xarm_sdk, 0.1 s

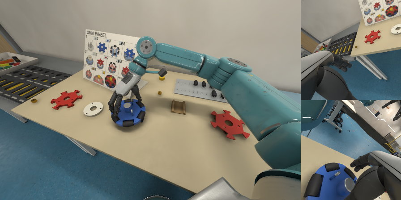R 496 -55 78, -2 7 -100, -32 94 7, 96, tips 15 -12 123, 24 106 124, 6 106 126. L 331 437 268, 0 0 -100, -100 0 0, 96, tips 15 12 123, 24 -105 124, 6 -106 125. Base. Head -23 44. Camera 203 -31 382, 66 -27 -70, -38 -92 0
right.set_servo_cartesian([496.0, -54.9, 77.6, 175.9, 0.3, -161.2])
right.set_gripper_position(850)
right.move_thumb(15.2, -12.4, 122.9)
right.move_index(24.2, 106.3, 123.8)
right.move_middle(6.3, 106.2, 125.5)
left.set_servo_cartesian([331.0, 437.5, 268.0, 180.0, 0.0, -90.0])
left.set_gripper_position(850)
left.move_thumb(15.1, 12.0, 123.1)
left.move_index(24.0, -105.4, 124.4)
left.move_middle(6.0, -106.2, 125.3)
base.move(0.0, 0.0, 0.0)
head.move(-22.5, 44.3)

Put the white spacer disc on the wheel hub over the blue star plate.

right.set_servo_cartesian([496.0, -54.9, 91.6, 175.9, 0.3, -161.2])
right.set_gripper_position(846)
right.move_thumb(15.2, -10.4, 123.9)
right.move_index(24.2, 104.3, 124.8)
right.move_middle(6.3, 104.2, 125.5)
left.set_servo_cartesian([340.9, 424.7, 261.0, 180.0, 0.0, -91.0])
left.move_thumb(15.1, 10.0, 124.1)
left.move_index(24.0, -103.3, 125.4)
left.move_middle(6.0, -105.2, 125.3)
head.move(-22.4, 44.3)
